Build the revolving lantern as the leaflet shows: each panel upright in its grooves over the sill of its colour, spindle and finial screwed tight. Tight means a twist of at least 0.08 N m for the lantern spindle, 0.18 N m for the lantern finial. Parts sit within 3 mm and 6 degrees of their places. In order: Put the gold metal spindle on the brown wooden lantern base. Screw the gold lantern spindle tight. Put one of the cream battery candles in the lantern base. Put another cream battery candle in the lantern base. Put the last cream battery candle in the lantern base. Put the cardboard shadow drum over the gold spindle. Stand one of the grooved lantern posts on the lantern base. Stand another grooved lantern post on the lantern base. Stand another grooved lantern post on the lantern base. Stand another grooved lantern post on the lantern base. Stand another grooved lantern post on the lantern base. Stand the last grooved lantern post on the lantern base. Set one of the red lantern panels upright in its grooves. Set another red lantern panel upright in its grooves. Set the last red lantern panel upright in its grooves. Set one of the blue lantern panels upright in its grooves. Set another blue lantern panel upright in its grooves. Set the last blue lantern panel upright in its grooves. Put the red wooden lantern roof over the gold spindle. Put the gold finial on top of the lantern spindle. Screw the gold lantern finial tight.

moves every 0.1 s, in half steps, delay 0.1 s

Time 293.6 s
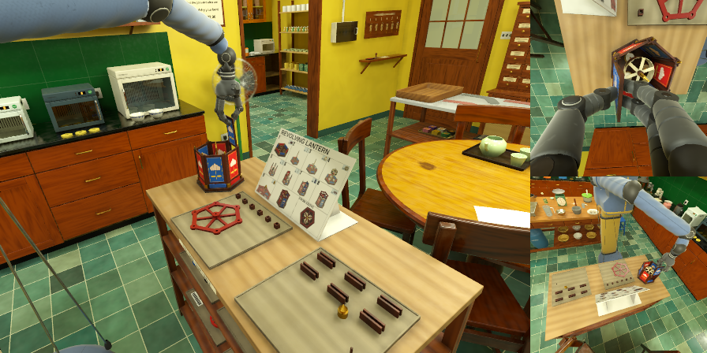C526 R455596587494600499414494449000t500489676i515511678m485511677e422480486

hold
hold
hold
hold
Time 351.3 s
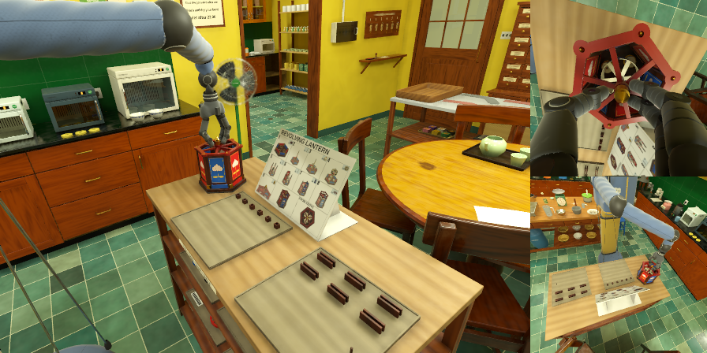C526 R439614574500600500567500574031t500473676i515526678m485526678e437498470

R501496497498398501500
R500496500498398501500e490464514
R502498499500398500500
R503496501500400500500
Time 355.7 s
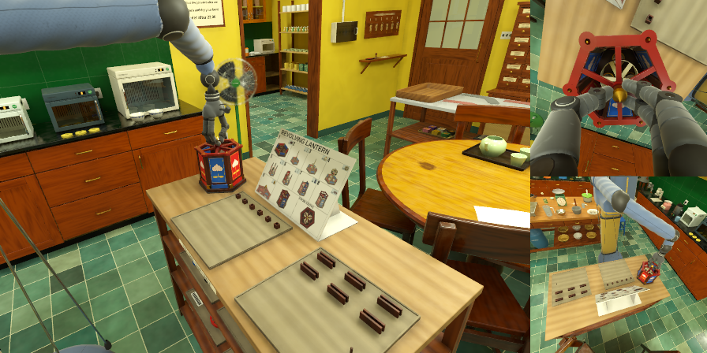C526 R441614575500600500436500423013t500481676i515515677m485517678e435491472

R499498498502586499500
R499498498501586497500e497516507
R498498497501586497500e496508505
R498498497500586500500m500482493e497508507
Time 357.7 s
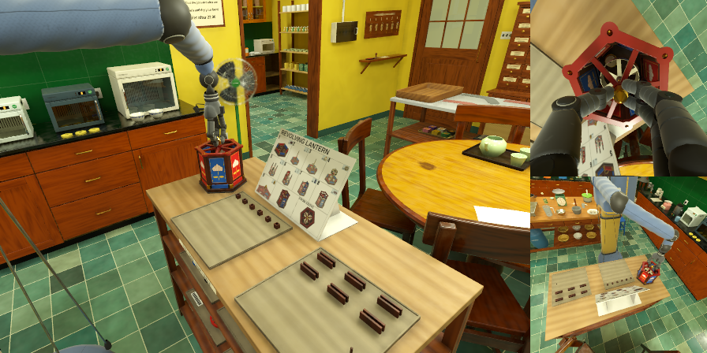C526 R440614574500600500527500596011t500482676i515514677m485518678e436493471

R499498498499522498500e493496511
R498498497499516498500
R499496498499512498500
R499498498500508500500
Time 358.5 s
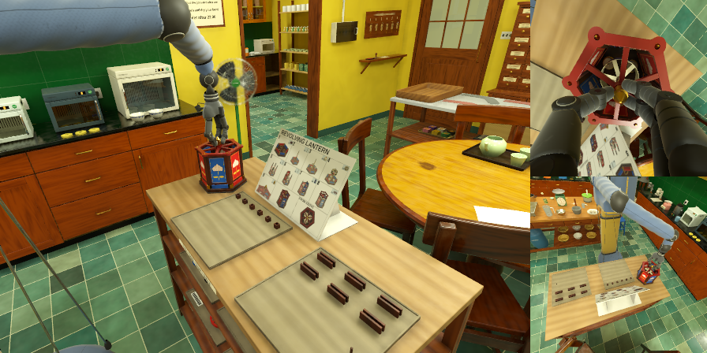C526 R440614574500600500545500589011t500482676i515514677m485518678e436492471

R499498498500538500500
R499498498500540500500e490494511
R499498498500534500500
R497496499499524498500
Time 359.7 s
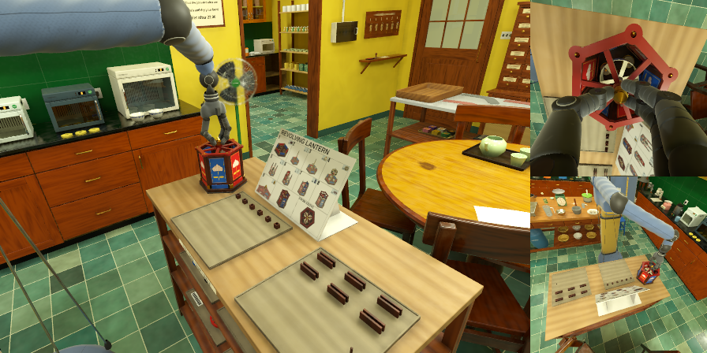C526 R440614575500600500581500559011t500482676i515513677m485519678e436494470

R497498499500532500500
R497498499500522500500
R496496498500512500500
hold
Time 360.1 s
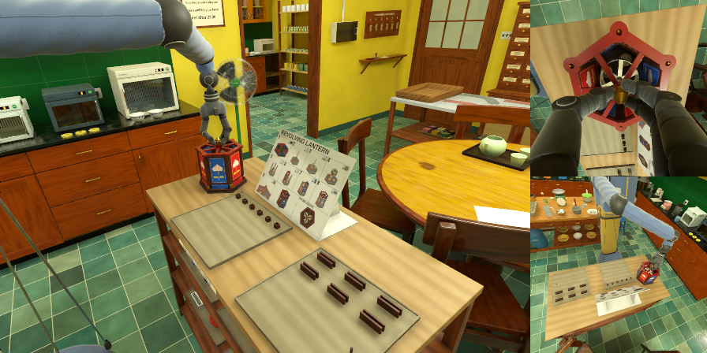C526 R440614575500600500592500540011t500482676i515513677m485518678e436496470

hold
Rt500513494i500493497m500484493
Rt500505498i500497499m500494498
Rt500499500i500501500m500501500
Rt500498500i500502500m500502500
Rt500497500i500503500m500503500
R499498498t500496500i500504500m500503500
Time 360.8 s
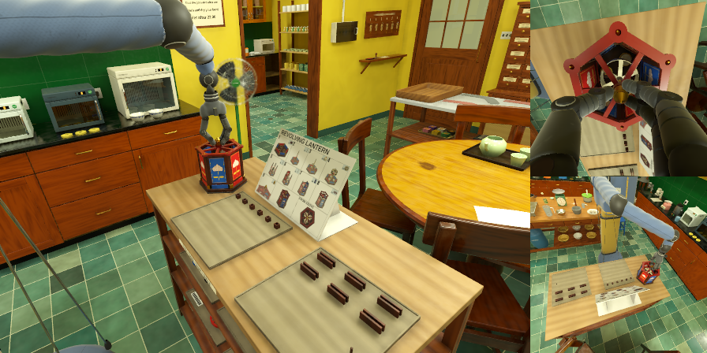C526 R440614575500600500592500539015t500481676i515515677m485521678e436496470

Rt500493500i500509500m500506500
Ri500511501m500504500
Ri500508501
Rt500498501i500503501
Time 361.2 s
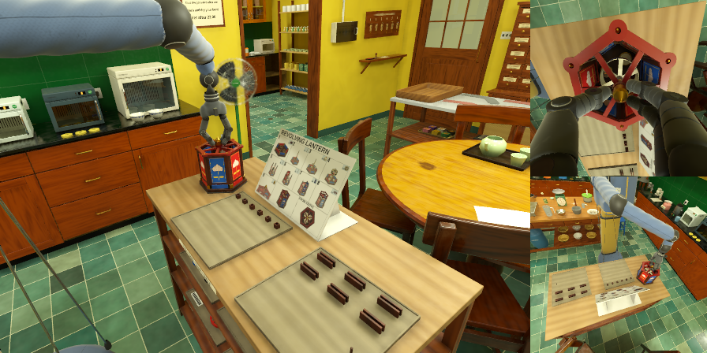C526 R440614575500600500592500539028t500474676i515524678m485526678e436496470

hold
Ri500499500
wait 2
R496498500499490498500
R496496500499480498500
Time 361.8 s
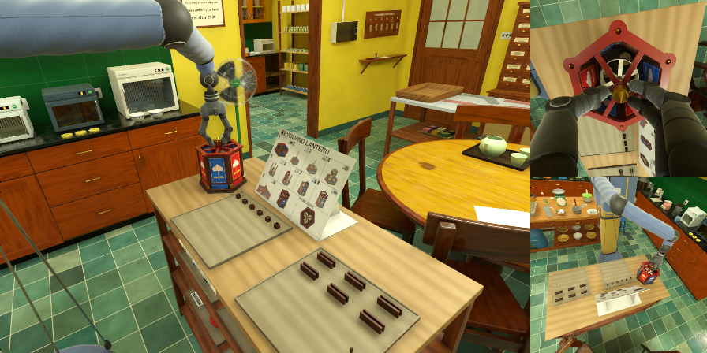C526 R440614575500600500592500540031t500472677i515526678m485526678e436496470

R497496499498466501500
R497496499498452501500e490486514
R497498499498436501500
R498496497500424500500
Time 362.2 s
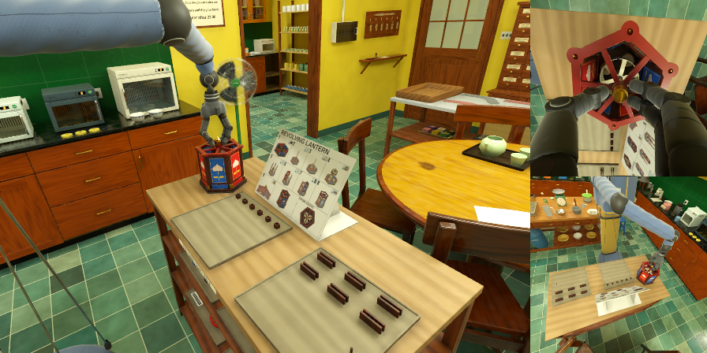C526 R440614575500600499580500560031t500472677i515526678m485526678e436494471

R498496497500418500500e489476512
R501496497498416501500
R500496500498418501500e485472517
R500496500498420501500t500505500i500495500m500495500
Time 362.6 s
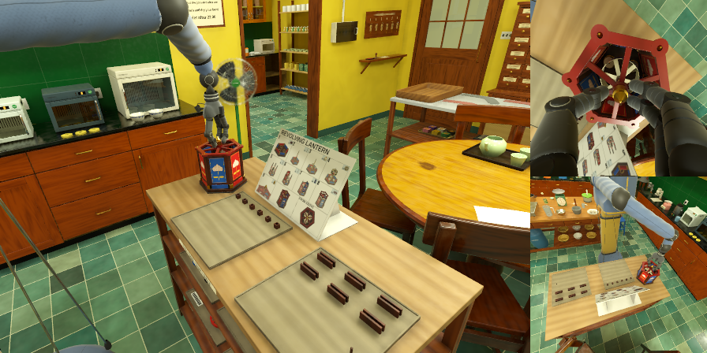C526 R440614574500600499532501595031t500472677i515526678m485526678e434487473

R498496501500430500500t500506500i500494500
R498498501500442500500t500506500i500494500m500495500
R497496499500460500500t500506500i500494500m500494500e489488512
R497498499500474500500t500506500i500494500m500494500
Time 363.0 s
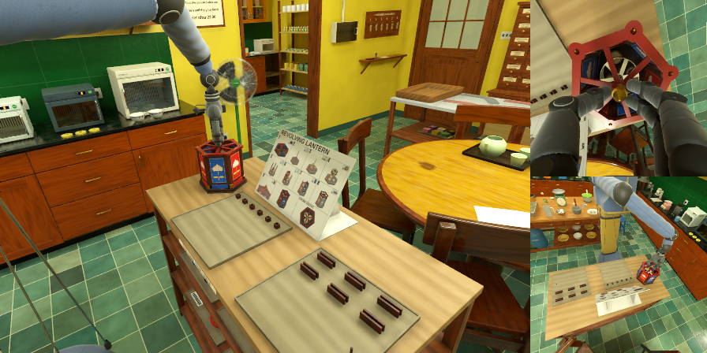C526 R441614574501600500485501599023t500477677i515522678m485522678e432482474

R498496501500486500500t500501500i500494500m500494500
Ri500498499m500494499
Rt500507497i500496498m500496498
R497498499500502500500t500516494i500491496m500492496
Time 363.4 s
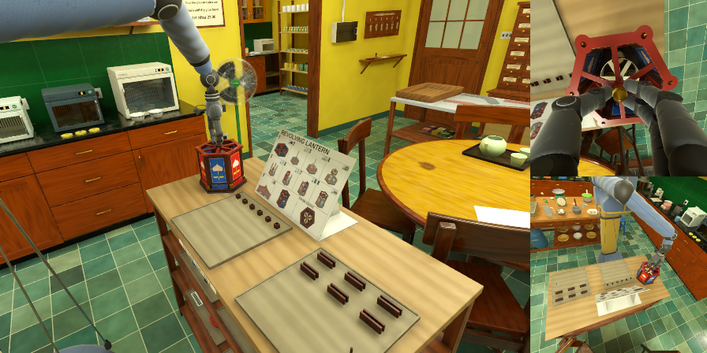C526 R441614574500600500468501595015t500479678i515517679m485517679e431479475

R497496499500508500500t500523490i500485494m500487494
R497496499500516500500t500523490i500484494m500485494
R496496500500522500500
R496496500500528500500
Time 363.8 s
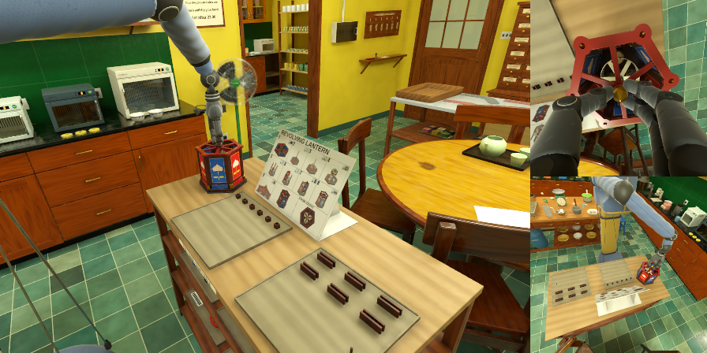C526 R441614574500600499474501596011t500482677i515516678m485516678e432480475

R496496500499530498500
R496496500499528498500
R496496500500524500500
R496496500500520500500
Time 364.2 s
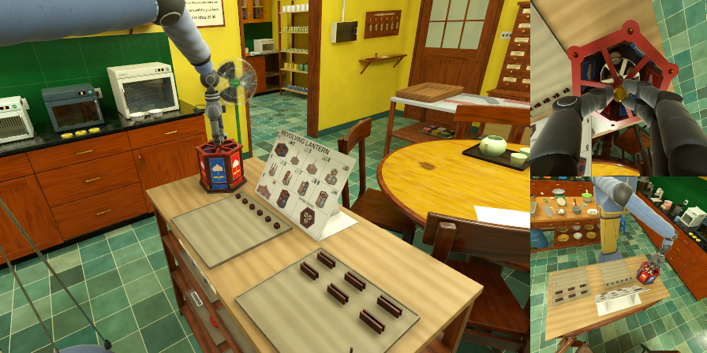C526 R441614574500600499491501600011t500482677i515516678m485516678e433483474

R496496500500512500500
hold
hold
R496496500499518498500e494508509
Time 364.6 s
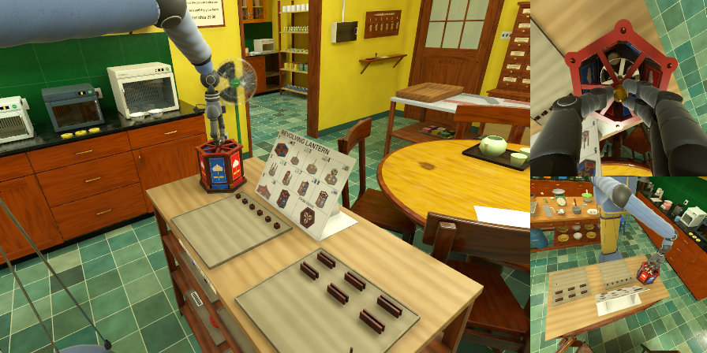C526 R441614574500600500502500600011t500482677i515516678m485516678e434484473

R496496500499536498500
R496496500500546500500
R496496500502550499500
R496496500502542499500
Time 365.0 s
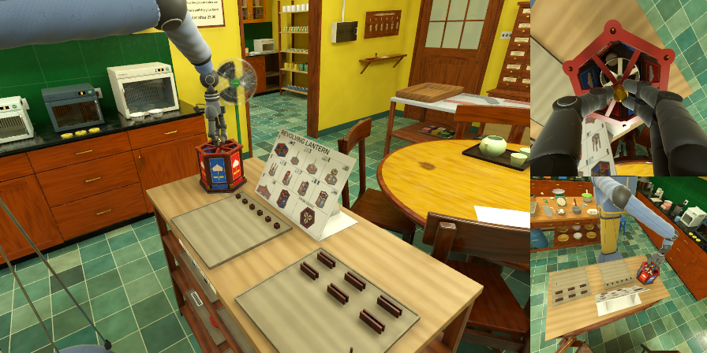C526 R441614574500600499523501597011t500482677i515516678m485516678e434486473

R496496500500530500500
R497496502500516500500
hold
hold
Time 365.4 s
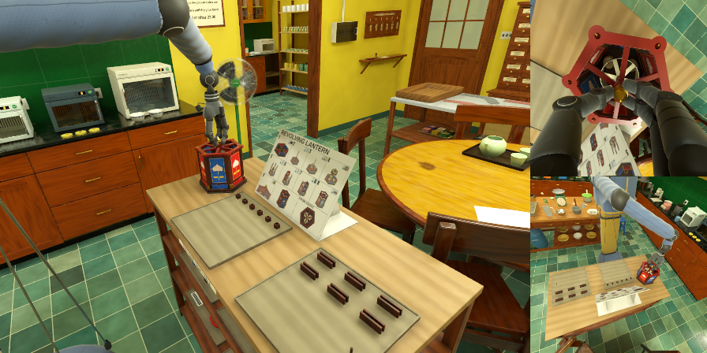C526 R441614574500600500544500590011t500482677i515515678m485517678e435489472

R496496500499516498500e492506510
R496496500499530498500
R496496500500538500500
R497496502500540500500m500482493
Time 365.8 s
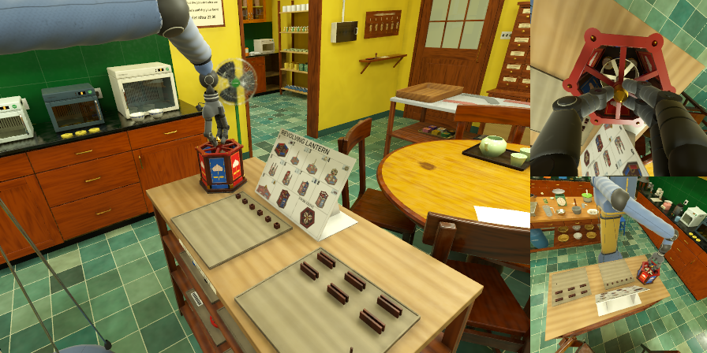C526 R440614574501600500553500585012t500482677i515515678m485517678e435490472

R498496501499534498500
R497496499499526498500
hold
R499496498498508501500i500489495m500480492
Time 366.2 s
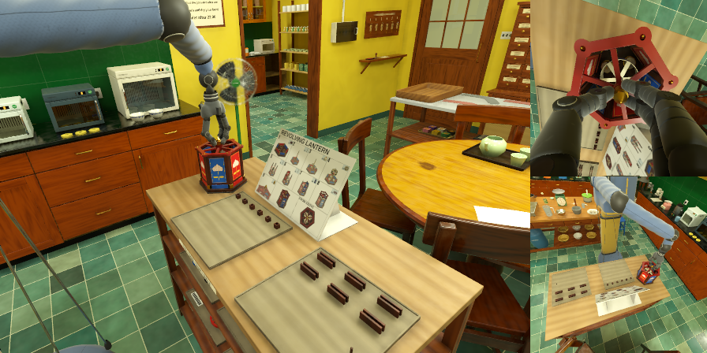C526 R440614575500600500571500571012t500482677i515513678m485519679e436493471

hold
R501496497499502498500
hold
hold
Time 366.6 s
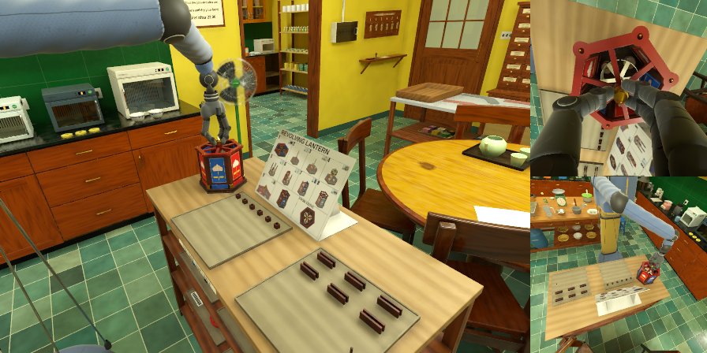C526 R440614575500600500572500569012t500482677i515513678m485519679e436493471

R499496498500514500500
R500496500500526500500
R500496500499534498500m500478491
R502496499499536498500
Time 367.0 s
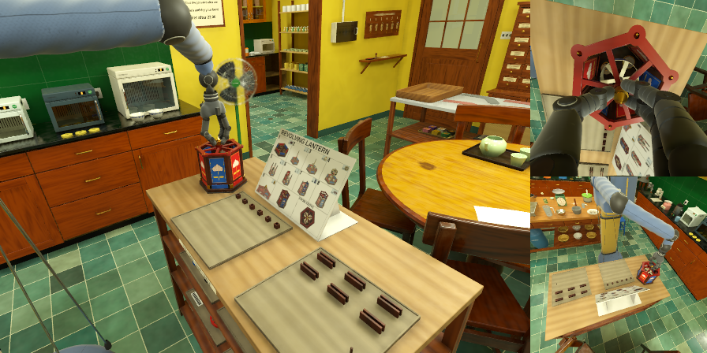C526 R440614575500600500578500562011t500483676i515512677m485520679e436494471

R501496497499530498500
R500496496500522500500i500494497
R498496497500514500500
Rt500520491m500475490
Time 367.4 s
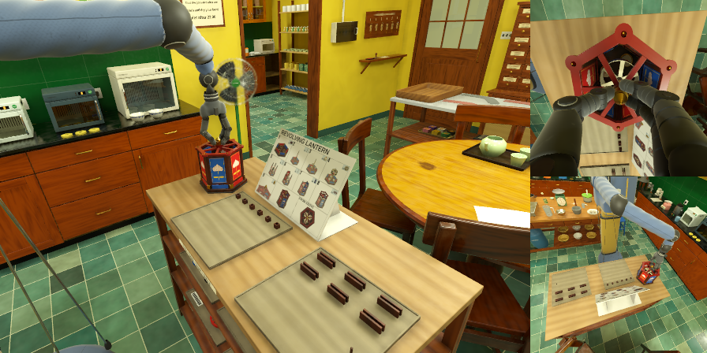C526 R440614575501600500589500546010t500483676i515510677m485521679e436497470

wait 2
Rt500510496i500497499m500487496
Rt500501500i500501500m500499500
Rt500499500i500502500m500501500
Rt500497500i500503500m500502500
Rt500496500i500504500m500503500
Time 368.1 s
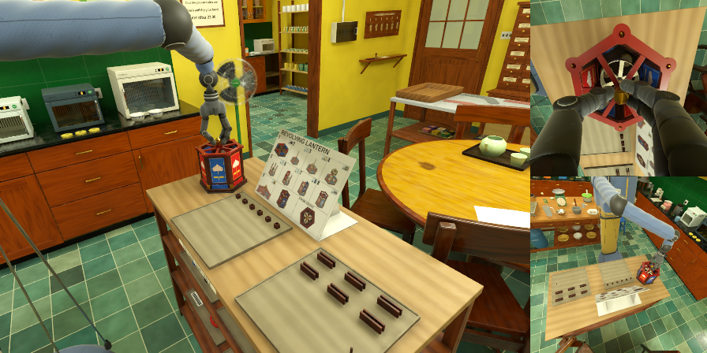C526 R440614575500600500590500543013t500482677i515511677m485524679e436497470

Rt500492499i500512500m500506499
Rt500489500i500518501m500510499
Ri500521501m500506499
Ri500512501m500501499
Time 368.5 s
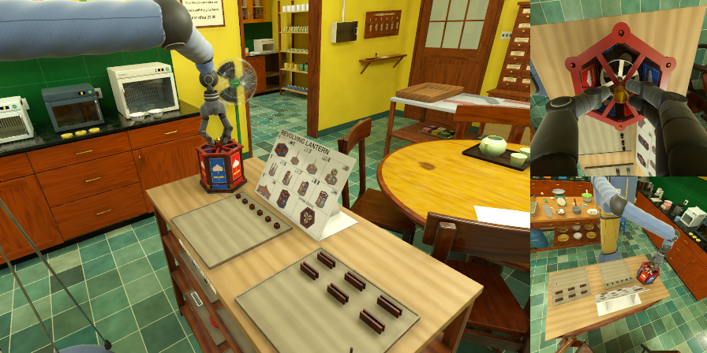C526 R440614575500600500591500542028t500474676i515521677m485529679e436497470

Ri500503501m500498500
R496486500
R496462500
R495432503500498500500t500499500i500499500e493448507
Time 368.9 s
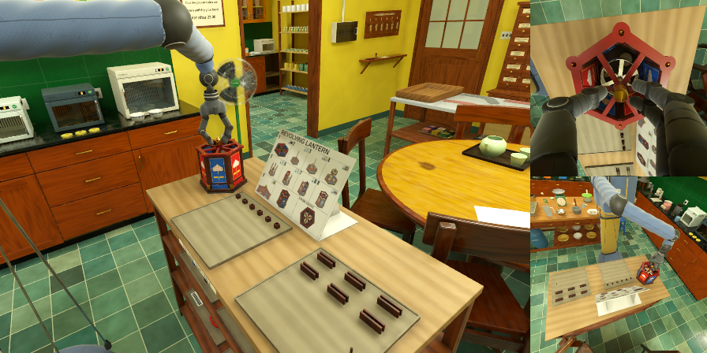C526 R440612575500600500591500542039t500469677i515531678m485530678e436496470

R493408507500496500500e484418515
R484394520500490500500t500495500i500504500m500505500e475420523
R470396535498482501500e456422540
R461410553498472501500t500493500i500507500m500507500e438428559
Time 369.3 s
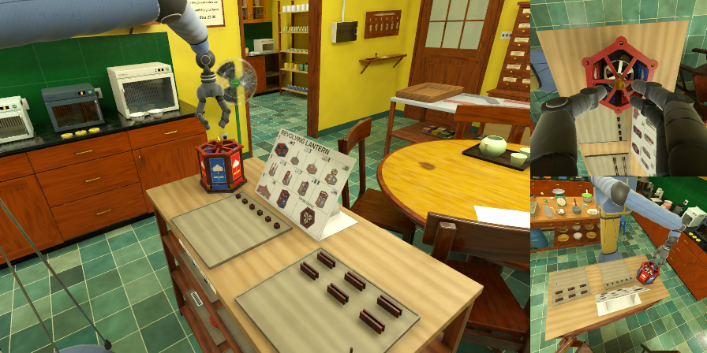C526 R438593577500600500588500547043t500467677i515532678m485532678e435481471

R451428569497464499500t500492500i500508500m500508500e425448572
R450452567500464500500e431476570
R459470555500472500500t500493500i500508500m500508500e443490555
R477484531500482500500t500495500
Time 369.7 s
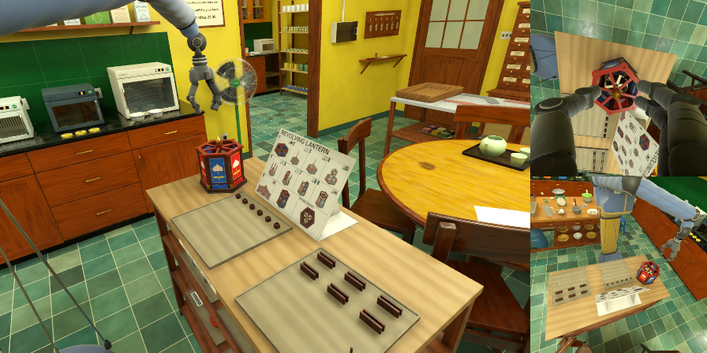C526 R429580591500600499574500567059t500458677i515540678m485540678e421469483

R490492511
hold
hold
hold
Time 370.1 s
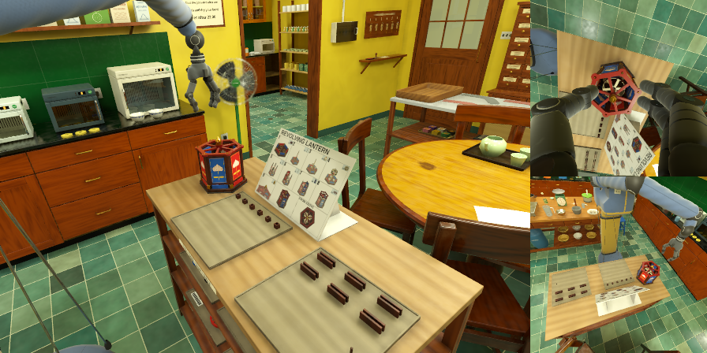C526 R427579594500600499570500571067t500454677i515544678m485544678e417467487

hold
hold
hold
hold
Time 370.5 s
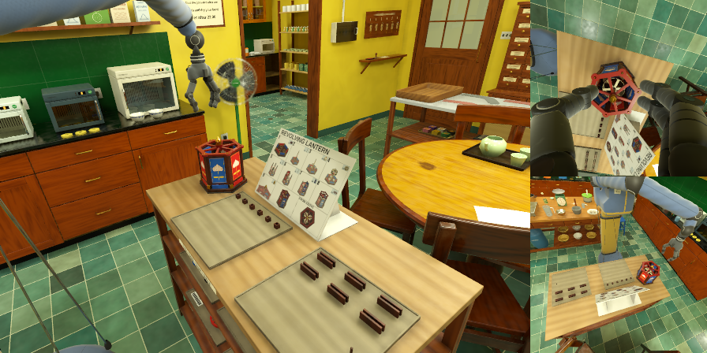C526 R427579594500600499570500571067t500454677i515544678m485544678e417467487

hold
hold
hold
hold
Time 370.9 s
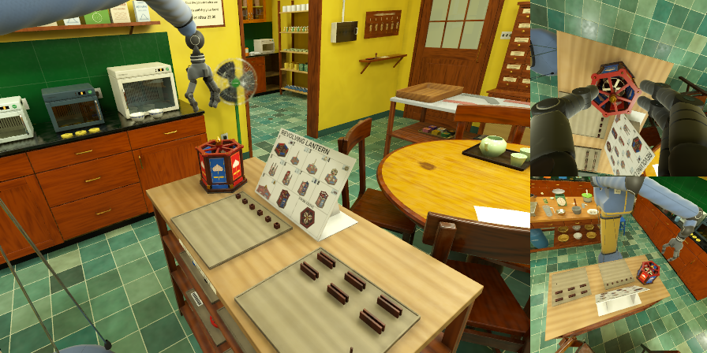C526 R427579594500600499570500571067t500454677i515544678m485544678e417468487

hold
hold
hold
hold
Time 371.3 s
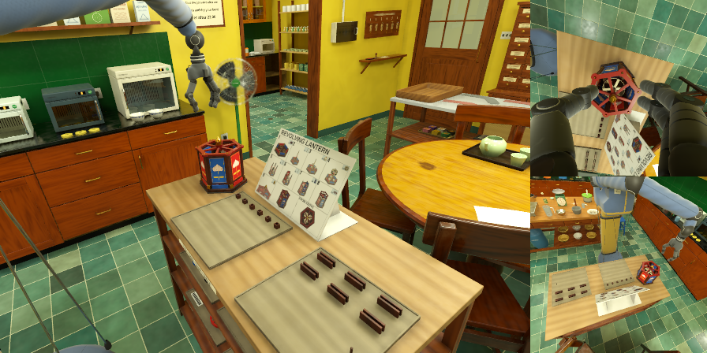C526 R427579594500600499570500571067t500454677i515544678m485544678e417468487

done
